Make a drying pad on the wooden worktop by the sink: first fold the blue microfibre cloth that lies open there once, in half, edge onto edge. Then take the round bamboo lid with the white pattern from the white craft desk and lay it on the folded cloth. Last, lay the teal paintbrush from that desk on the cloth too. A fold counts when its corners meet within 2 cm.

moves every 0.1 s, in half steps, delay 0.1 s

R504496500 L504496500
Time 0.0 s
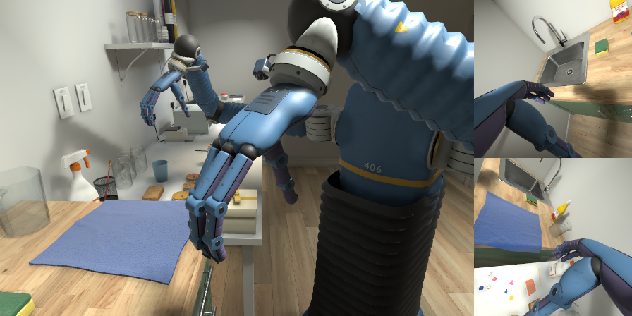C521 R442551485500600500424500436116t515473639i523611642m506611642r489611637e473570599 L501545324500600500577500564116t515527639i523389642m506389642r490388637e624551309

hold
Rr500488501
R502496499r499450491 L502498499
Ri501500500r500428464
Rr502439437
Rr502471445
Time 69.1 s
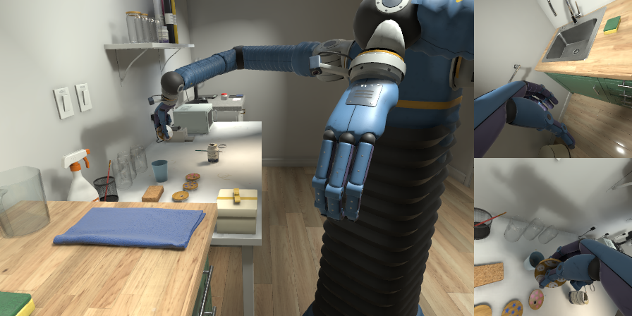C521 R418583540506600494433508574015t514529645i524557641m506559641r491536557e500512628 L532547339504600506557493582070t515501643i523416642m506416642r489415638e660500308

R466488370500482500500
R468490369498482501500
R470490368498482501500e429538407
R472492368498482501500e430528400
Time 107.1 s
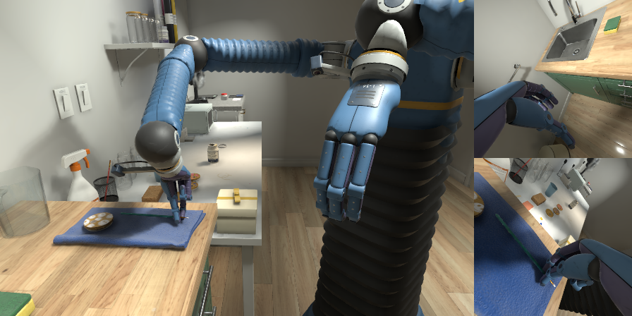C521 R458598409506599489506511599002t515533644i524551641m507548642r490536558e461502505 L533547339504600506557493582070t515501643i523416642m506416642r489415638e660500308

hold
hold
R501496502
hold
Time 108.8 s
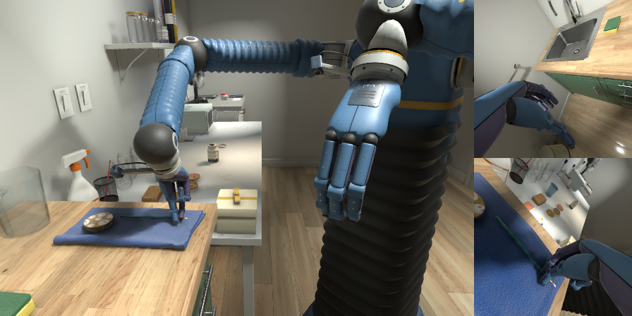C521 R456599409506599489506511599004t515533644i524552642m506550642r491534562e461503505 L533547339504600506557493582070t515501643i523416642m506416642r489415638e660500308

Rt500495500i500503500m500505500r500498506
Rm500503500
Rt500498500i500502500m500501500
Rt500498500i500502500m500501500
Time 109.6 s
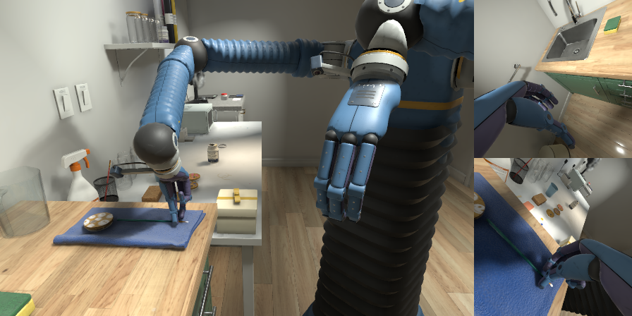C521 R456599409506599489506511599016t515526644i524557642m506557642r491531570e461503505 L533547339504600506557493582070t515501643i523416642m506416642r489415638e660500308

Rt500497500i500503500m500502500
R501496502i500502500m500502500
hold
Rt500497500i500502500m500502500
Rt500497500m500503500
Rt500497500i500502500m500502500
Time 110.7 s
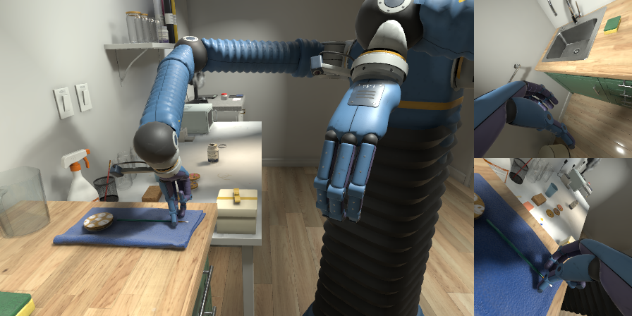C521 R457597409506599489506510599028t515520644i524563642m506563642r491531570e461502506 L533547339504600506557493582070t515501643i523416642m506416642r489415638e660500308

R502444504t500497500i500502500
R503434507t500496500i500503500m500503500e503468501
R509428514t500498500m500502500e503464505
R516422526502498504500t500495500i500505500m500505500e508434512
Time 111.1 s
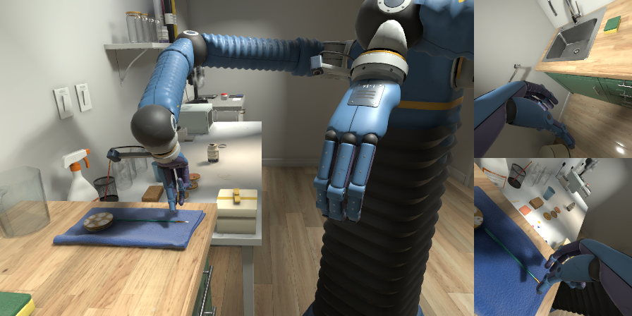C521 R457588410506599489506511599033t515517644i524565642m506565642r491531570e461497508 L533547339504600506557493582070t515501643i523416642m506416642r489415638e660500308

R521418536505496506500t500498500i500502500m500502500e510426517
R525414544505496506500t500496500i500504500m500504500e510432526
R525426546505496506500e507450530
R518444534503496505500e512446516
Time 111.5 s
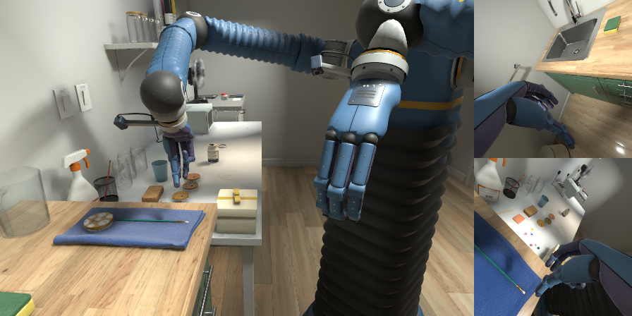C521 R460572416502600491504509600041t514514644i524569642m506569642r491531570e463483513 L533547339504600506557493582070t515501643i523416642m506416642r489415638e660500308

R510464522e513452500 L499496503
R505482511e508474494
R503492505502500499500
hold
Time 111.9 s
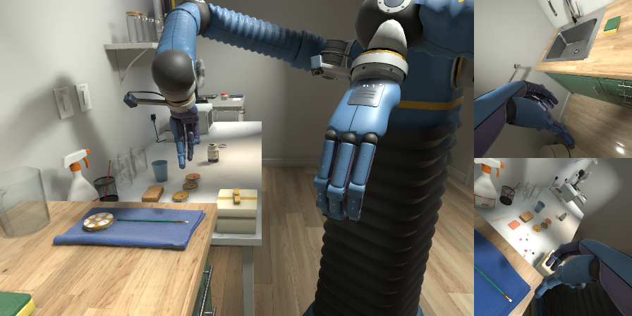C521 R463564421500600492502508600045t514512644i524571642m506571642r491531570e465473517 L533547339504600506557493582070t515501643i523416642m506416642r489415638e660500308

R501498502
hold
hold
hold
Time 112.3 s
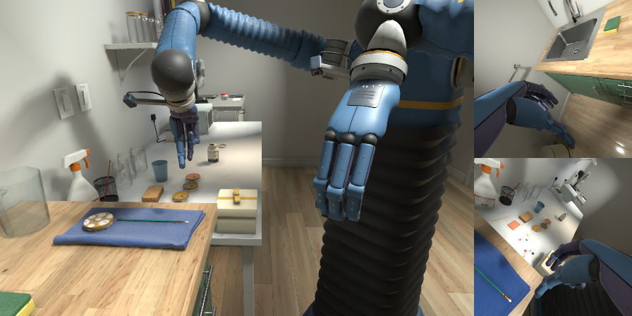C521 R463564421500600493502507600045t514512644i524571642m506571642r491531570e465473517 L533547339504600506557493582070t515501643i523416642m506416642r489415638e660499308

hold
hold
hold
hold
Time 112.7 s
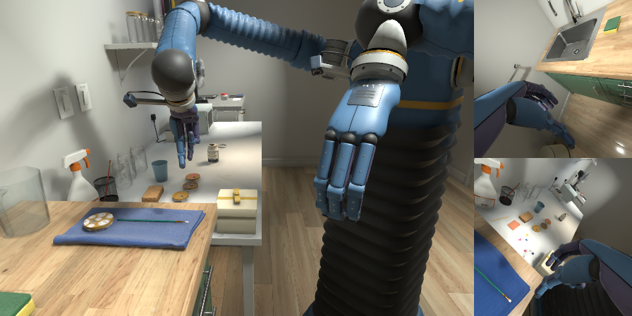C521 R463564421500600493502507600045t514512644i524571642m506571642r491531570e465473517 L533547339504600506557493582070t515501643i523416642m506416642r489415638e660499308

hold
hold
hold
hold
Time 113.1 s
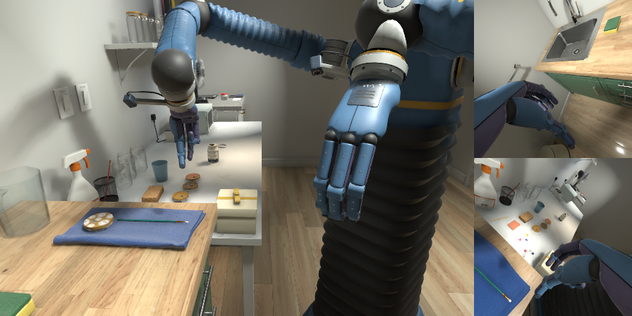C521 R463564421500600493502507600045t514512644i524571642m506571642r491531570e465473517 L533547339504600506557493582070t515501643i523416642m506416642r489415638e660499308

done
